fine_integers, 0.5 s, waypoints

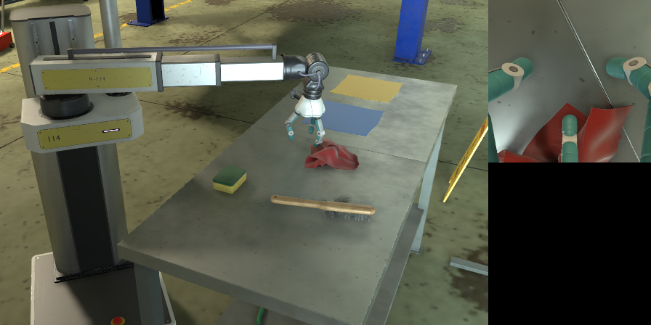R 210 732 21, -10 -3 -99, 24 97 -5, 81, tips 0 -48 147, 42 24 147, -42 24 146. Camera 1637 34 792, -83 28 -48, 32 95 0
20967,73237,2066,-3661,-30207,594,8103,0,-4837,14666,4211,2442,14666,-4194,2437,14637

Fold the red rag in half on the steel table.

21001,73252,5921,-3653,-30179,610,8134,0,-4856,14666,4168,2397,14670,-4100,2376,14654
